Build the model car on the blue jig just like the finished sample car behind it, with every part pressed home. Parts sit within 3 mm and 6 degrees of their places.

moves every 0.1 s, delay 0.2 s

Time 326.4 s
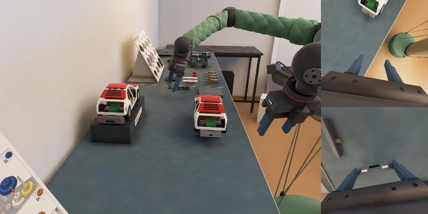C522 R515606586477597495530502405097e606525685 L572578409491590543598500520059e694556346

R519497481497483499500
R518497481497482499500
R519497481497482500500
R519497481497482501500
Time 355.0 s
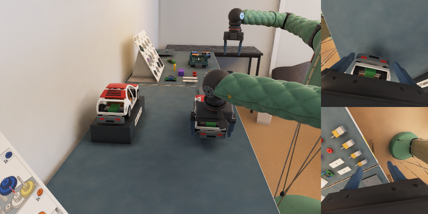C522 R605577654495599487594500466071e714534728 L543605457505592539401501510110e630547348

L501494505
L502495503
L503497502
L503498501
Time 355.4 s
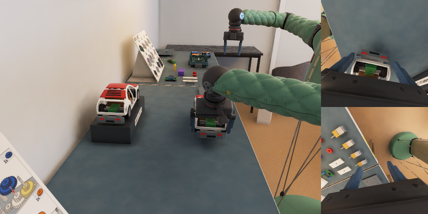C522 R605577654495599487594500466071e714534728 L543603459505592539401501510110e629547348

L503499500
L503499500
L503498500
L503498500
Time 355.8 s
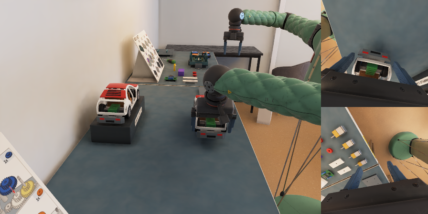C522 R605577654495599487594500466071e714534728 L544603459505592539401501510110e629547348

L503498500
hold
hold
hold
L503499501
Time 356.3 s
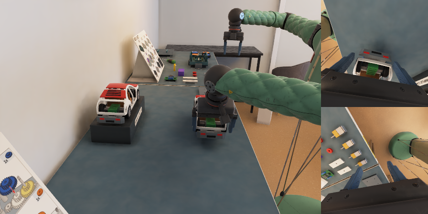C522 R605577654495599487594500466071e714534728 L544603459505592539400501510110e630547348

hold
L504498500
hold
L503498500
hold
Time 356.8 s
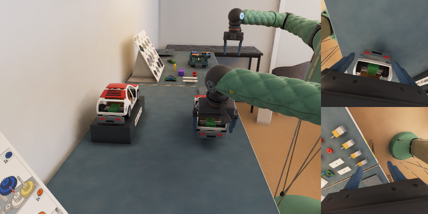C522 R605577654495599487594500466071e714534728 L545603459504592539400501510110e631547348

L501499501
hold
hold
L500498499
L499497498e496503502
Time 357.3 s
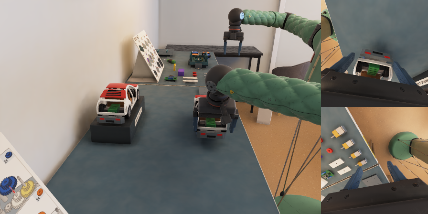C522 R605577654495599487594500466071e714534728 L545603459505592539400501510110e631547348

L499495498
L499492498
L500486497
L501481496
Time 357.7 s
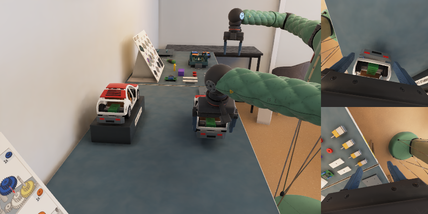C522 R605577654495599487594500466071e714534728 L544602459505592539401501510110e631548348

L501478497499500500500
L501478499498500500494
L501478506497500501500
L502478513495500501484
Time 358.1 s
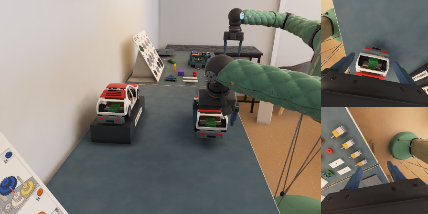C522 R605577654495599487594500466071e714534728 L544594457504592538400501510110e631548348

L503478520493500501500
L504477526491500501489
L505474532489500501500
L505475536489500501490e447478523
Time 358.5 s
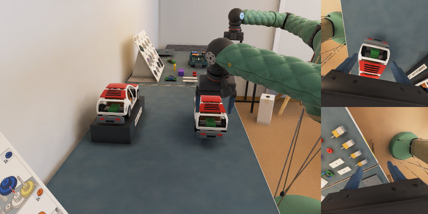C522 R605577654495599487594500466071e714534728 L545585463503595530400500510084e625545349

L505481540489500501500
L506489541490500501492e446474531
L505497541491500501500
L504498539492500501495
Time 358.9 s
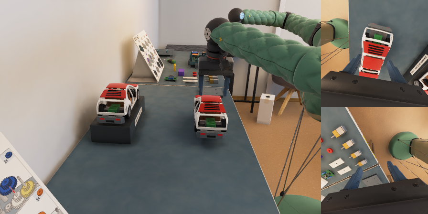C522 R605577654495599487594500466071e714533728 L546577479502599514400501510065e604537358

L504501533493501501500
L504503526495500501500
L504503518497500501500
L503504511498500500500
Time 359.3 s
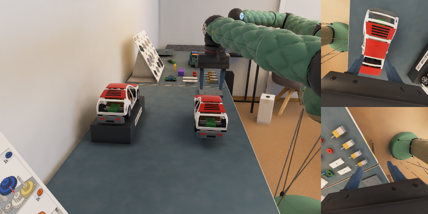C522 R605577654496599487594500466071e714534728 L547577495501600502401500510060e585528371

L502506506
L501507502500500500503
L500508500
L501508500500500500495
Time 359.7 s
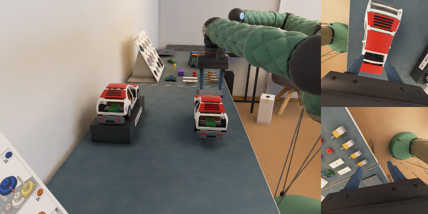C522 R605577654495599487594500466071e714534728 L548580500501600499400501510060e578526377

L501504500
hold
hold
L501499499
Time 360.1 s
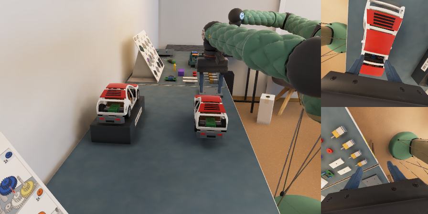C522 R605577654495599486594500466071e714534728 L548583500501600499400501510058e577527378

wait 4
L501499498
hold
hold
hold
L500502499
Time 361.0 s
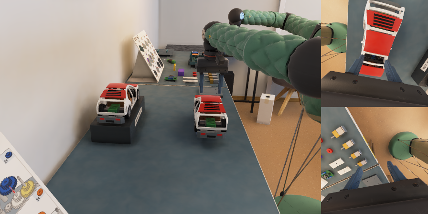C522 R605577654495599486594500466071e714534728 L548583499501600499400501510058e578528377

L500505499
L500506499
L501506498
L501505498
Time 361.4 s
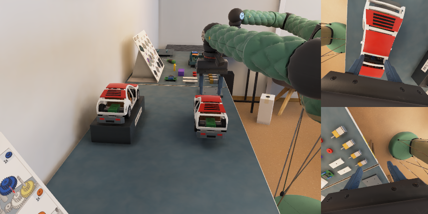C522 R605577654495599486594500466071e714534728 L548584499501600499400501510058e578528377

L501503499
L501502500
L501503500
L501505500
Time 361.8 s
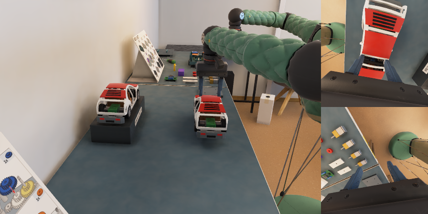C522 R605577654495599487594500466071e714534728 L548587499500600499400501510058e578529377

L501507500
L501508500
L501509499501500500500e499500501
hold
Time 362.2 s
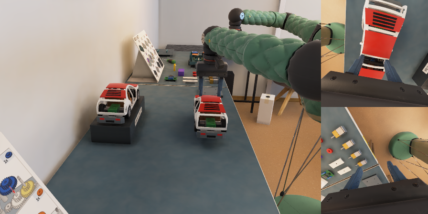C522 R606577654495599486594500466071e714534728 L548587499500600499400500510058e577529377

hold
hold
L501507500
L501505500
L502503500
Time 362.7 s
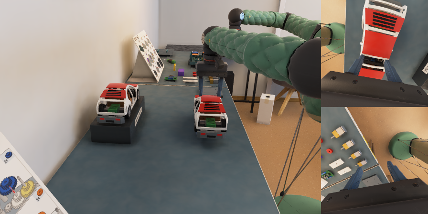C522 R606577654495599486594500466071e714534728 L548587499500600499400500510058e578528377

L502501500
L502498500
L501495499
L501490499
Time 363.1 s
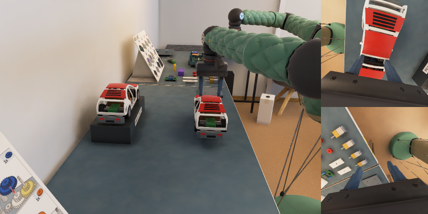C522 R605577654495599486594500466071e714534728 L548587499500600499400501510058e578528377

L501486500
L502481500
L503476498500500500504
L505475496
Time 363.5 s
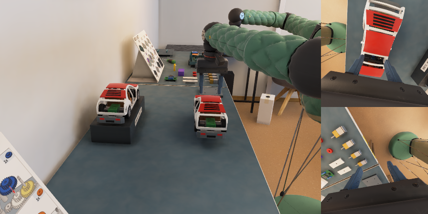C522 R605577654495599487594500466071e714534728 L548582499500600500400500510058e578527377

L509474493500500500511
L515471489
L520469485500500500509e513493490
L523466482
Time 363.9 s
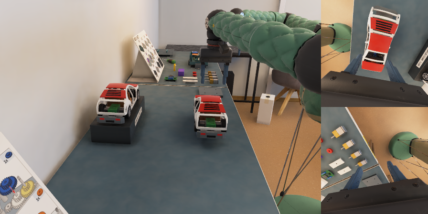C522 R605577654495599486594500466071e714534728 L551572497500600500400500510069e580525376

L524464481500500500506
L522468483
L520472486500500499504
L517477489
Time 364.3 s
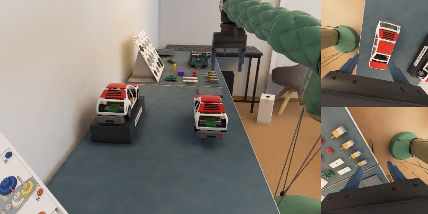C522 R606577654495599486594500466071e715534728 L560557490500600500400500510084e588523370

L514480490
L510485493
L506489495
L503495497
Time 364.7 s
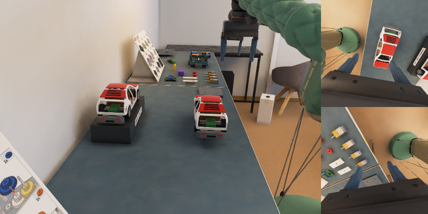C522 R605577654495599486594500466071e714534728 L567548485500600500400500510088e593523366

L502498499500500500505
hold
hold
L501499499499500500497
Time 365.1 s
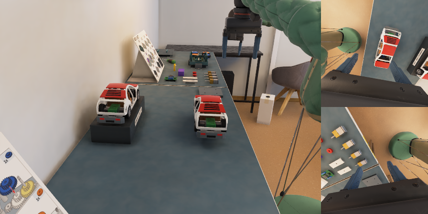C522 R605577654495599487594500466071e714534728 L568546484500600500400500510093e594523366

hold
L501499500500500500500
hold
L501499499
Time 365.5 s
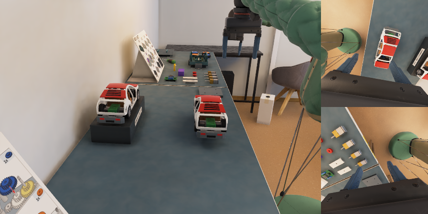C522 R605577654495599487594500466071e714534728 L568546484501600499400501510090e593523366

hold
hold
hold
hold
hold
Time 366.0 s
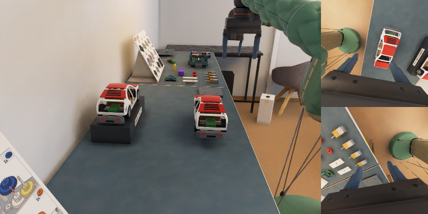C522 R605577654495599487594500466071e714534728 L568546484501600500400501510090e594523366

hold
hold
hold
hold
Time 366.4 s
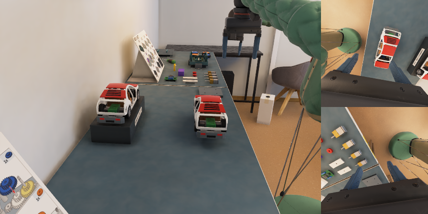C522 R605577654495599487594500466071e714534728 L568546484501600500400501510090e594523366

done
